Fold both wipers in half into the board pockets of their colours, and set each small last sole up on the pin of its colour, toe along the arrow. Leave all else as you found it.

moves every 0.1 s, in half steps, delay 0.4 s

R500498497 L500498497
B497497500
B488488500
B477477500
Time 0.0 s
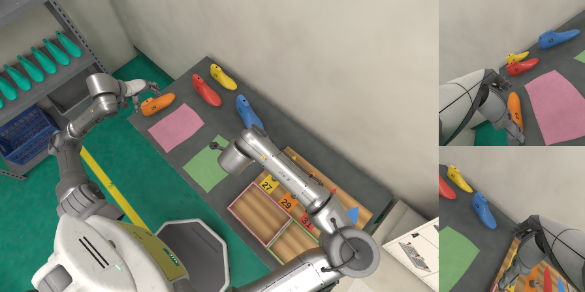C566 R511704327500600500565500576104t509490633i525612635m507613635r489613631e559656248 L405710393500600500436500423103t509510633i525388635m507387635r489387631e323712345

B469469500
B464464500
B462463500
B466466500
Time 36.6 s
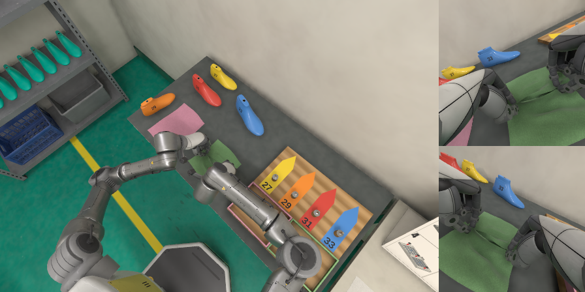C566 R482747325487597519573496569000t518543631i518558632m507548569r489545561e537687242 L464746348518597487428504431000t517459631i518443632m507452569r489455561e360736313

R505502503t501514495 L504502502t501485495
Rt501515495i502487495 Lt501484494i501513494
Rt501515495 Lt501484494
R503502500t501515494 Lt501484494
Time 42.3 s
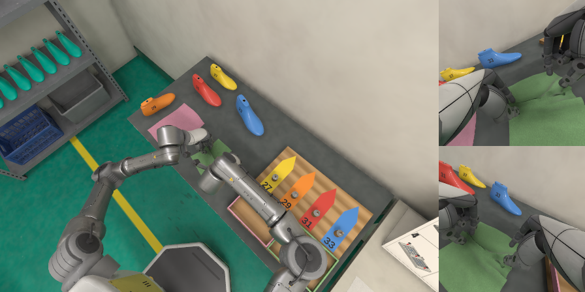C566 R487738329485597516573500569012t515531634i516570636m506547580r489544572e539681242 L466743350516597484428500431005t516464634i517435635m507452576r489457571e364733317

R504500499 L508482504500500503500m500501501
R504500499498500501500 L511480504498500504500
L510482502
R502498499 L507486502
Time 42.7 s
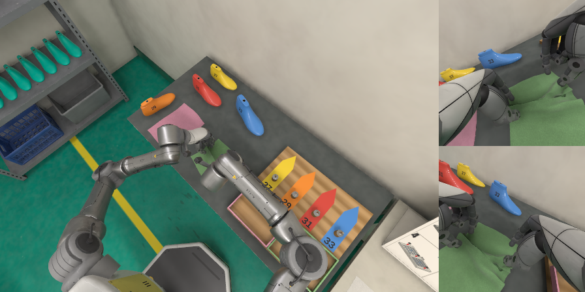C566 R488738331483598515573502569013t515530635i517572636m506547580r489544572e539681242 L467742350515597483428499431013t515470634i516429635m507452579r489456571e365732318

R502500499 L503490500
hold
R500498497
hold
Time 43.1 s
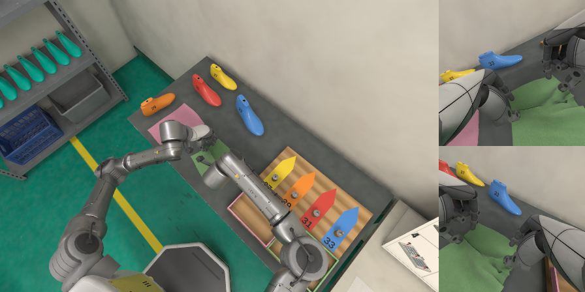C566 R489738331482597514573504569013t515530635i517572636m506547580r489544572e539681242 L469738352513597482428497431013t515470634i516429635m507453580r489456571e368729321

hold
R504502499 L506502501498502501500
R507506499498502501500 L510506502
R511508501500504503500 L515510506498504501500
R514510501500506503500 L519512508498504501500
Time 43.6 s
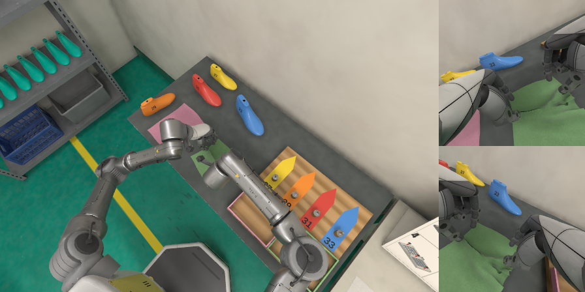C566 R489738331482597514573504569013t515530635i517572636m506547580r489544572e539681242 L469737352513597482428497431013t515470634i516429635m507453580r489456571e369729321

R517512502497506503500 L520512509500506503500
R514514501497506503500 L520514509500506503500
R511512501 L516512507498504501500
R510510500500502500500 L511510504
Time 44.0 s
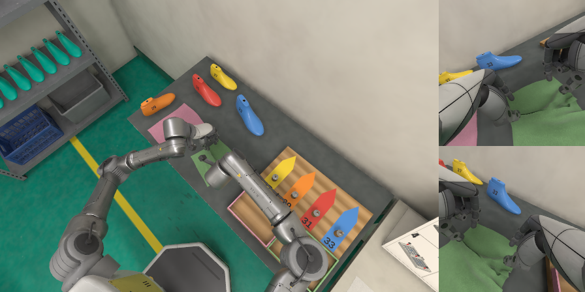C566 R491740332481597514574505567013t515530635i517572636m506547580r489544572e539682242 L471740353512597480426495433013t515470634i516429635m507453580r489456571e371729321

R506508498500502500500 L506508501
R502508499 L502506499
R500508497 L500506497
R499508496 L500506497
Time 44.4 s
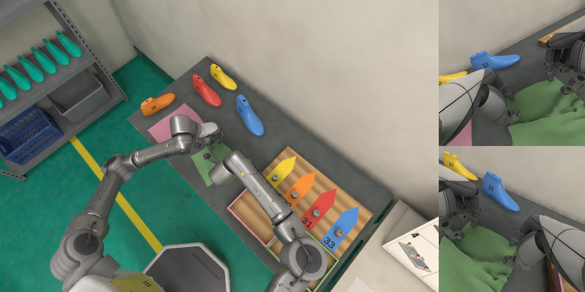C566 R494743333480597512576507564013t515530635i517572636m506547580r489544572e539684241 L476743356509597478424493436013t515470634i516429635m507453580r489456571e375729322

R500506497 L500506497
L499504498
R504502502 L501502502
R508502506e496512501 L507502505
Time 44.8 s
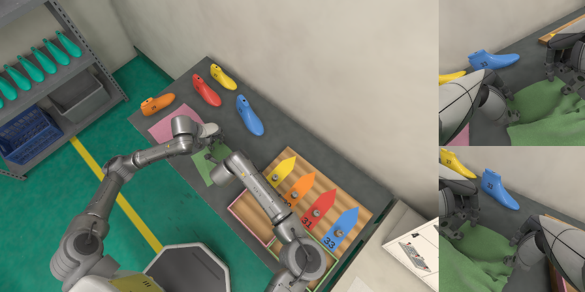C566 R495745333480597512577507564013t515530635i517572636m506547580r489544572e539685241 L476745356510597479424493435013t515470634i516429635m507453580r489456571e375729322

R512502511i499502500 L512502511i500498501
R516500516 L514500514
R518500519500498500500i499504501 L517500514i499494502
R520500518i499505501 L518500516500498500500i499493502
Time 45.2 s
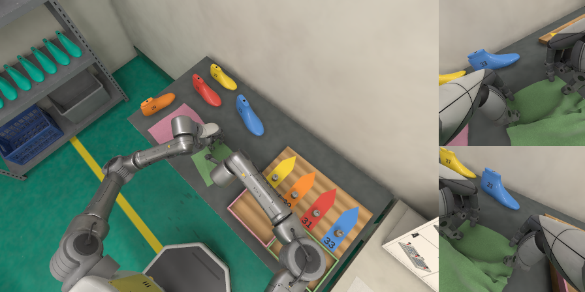C566 R495746333481597512577507564012t515530635i517569635m506547580r489544572e539686241 L476745356510597479424494436012t515470634i516431635m507453580r489456571e375730322

R518500516i499506501 L517500517i499492501
R518500516i499507501 L517500517i498490502
R520500518 L517500517i498490501
R520500518503498500500i498508502 L515500516501498502500i498490502
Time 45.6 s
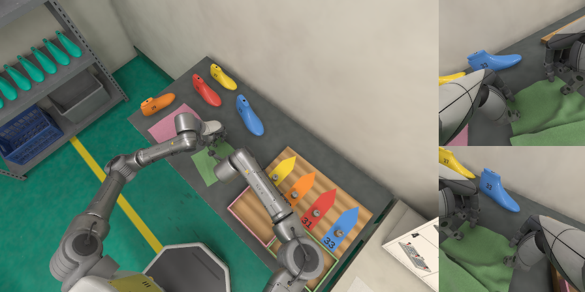C566 R498746337480597512576508565011t515530635i517568635m506547580r489544572e538687242 L479746360510597478424493435011t515470634i517434634m507453580r489456571e379728323

R518500516 L517502514
R518500516 L517502514500498500500i498491501
R520502518500500500500i499508501 L518502516
R520502518500498500500 L518502516i498490501
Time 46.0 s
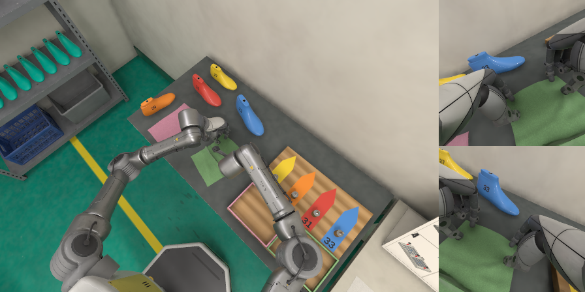C566 R502746341480597512575507565012t515530635i517570635m506547580r489544572e537686243 L483745364509597479425493435012t515470634i516430635m507453580r489456571e384727324

R520502518 L517502517
R518502516i499509501 L517500517500498500500i499490502
R516502513 L513500513
R513502510i498509501 L509502508
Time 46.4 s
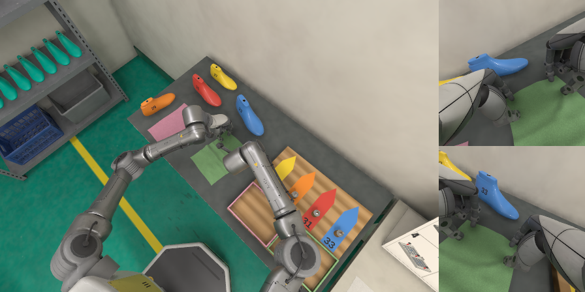C566 R506746345480597512575507566012t515530635i516570635m506547580r489544572e536686243 L486745367510597478425493434013t515470634i516429635m507453580r489456571e387725325

R508502504500500500500
R503502500
hold
hold
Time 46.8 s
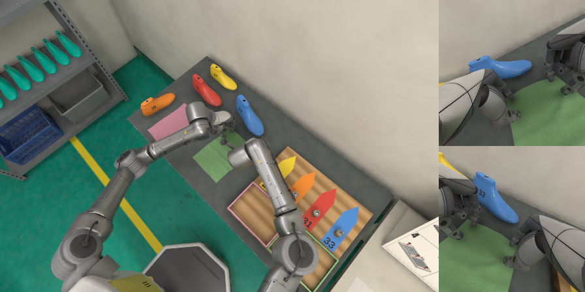C566 R509746348480597512575507566013t515530635i517571635m506547580r489544572e535686244 L489745371510597478426493434014t515470634i516427636m507453580r489456571e391724326

R503500497 L503500500i498493501
R503496497 L504498499
R502492499 L503494497
R499490496i499504501 L499488496
R495486491i500499501 L495484494i499497500
R491482486i501494500 L491482486i501504499
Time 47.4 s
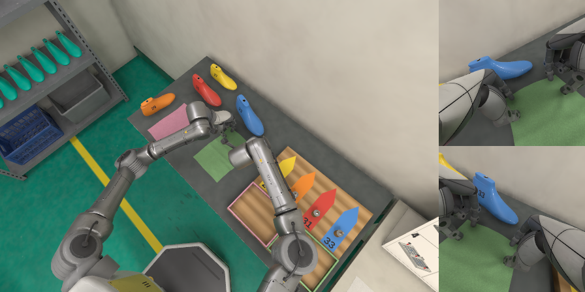C566 R509746349480597512574507566014t515530635i516574635m506547580r489544572e535686245 L489745371510597479426493434014t515470634i516427636m507453580r489456571e392723326

R485484481i501493499 L484484480502500499500i501506499
R477488478502500499500 L478488477i501505499
R471492474503500497500 L471494474502500499500
R467496473e503508497 L467500473503500497500i500502500
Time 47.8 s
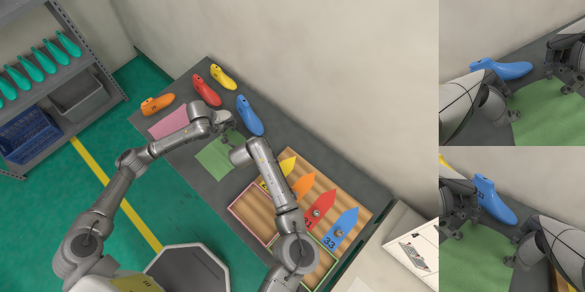C566 R509744348480597512575507566016t515530635i515578637m506547580r489544572e536684244 L489743371510597478426493433017t515470634i515422636m507453580r489456571e391723327

R466500474500498497500e499510498 L467502473
R467502475502498496500 L467500473502500499500
R467500473503500497500 L468498474503500497500
R467502473503500497500 L470502473502500496500
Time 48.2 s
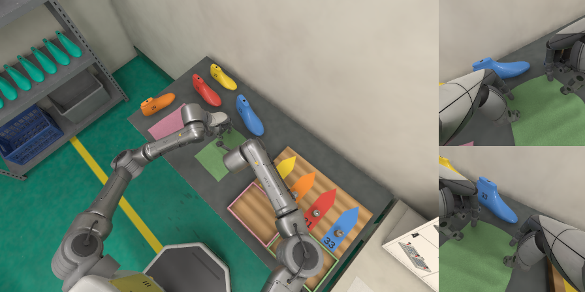C566 R504742344481597514575505566014t515530635i516573636m506547580r489544572e538684243 L484741366511597480426495433014t515471634i516427635m507453580r489456571e383726325

R475504479 L475504479
R483508486 L482508484500500500500
R491510492 L492512491
R497512497 L497514497500500500500
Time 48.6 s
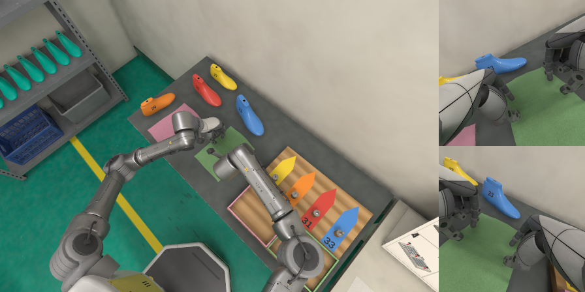C566 R496742338483597516574502567014t515530635i516572636m506547580r489544572e538684243 L477742360514598483426498433013t515471634i516428636m507453580r489456571e375729322

R500510497 L500510497
R500506497 L500504497
R500504497 L500502497
R500506497 L500506497
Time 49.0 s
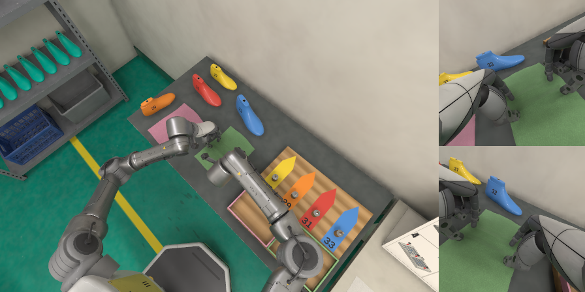C566 R493744336484597516574501567014t515530635i516572636m506547580r489544572e537685243 L473744358514597483426499433013t515471634i516428636m507453580r489456571e372731320

R500506497 L500508497
R500508497
hold
Rt500499500i500498500
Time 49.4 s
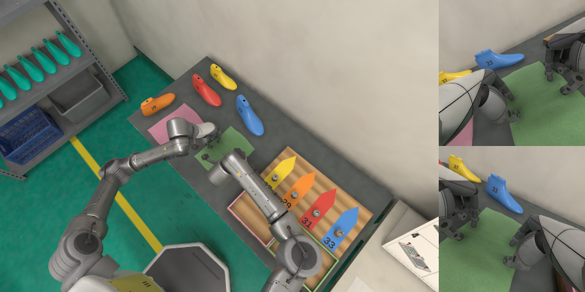C566 R493746336484597516574502567014t515530635i516572636m506547580r489544572e537686243 L473745358515597483426499433013t515471634i516428636m507453580r489456571e371731320

Ri500498499
Lt500500501
Rt500501500i500497500 Li500502500
Rt500505499i500494499r500500499 Lt500497499i500504499
Rt501511497i501488497m500500497r500500497 Lt501491498i502511498m500500498r500500498
Rt501517495i502483495 Lt501487496i502514496m500500496r500500497
Rt501515496i503482495m500500496r500500497 L500508497t501485497i502515496r500500497
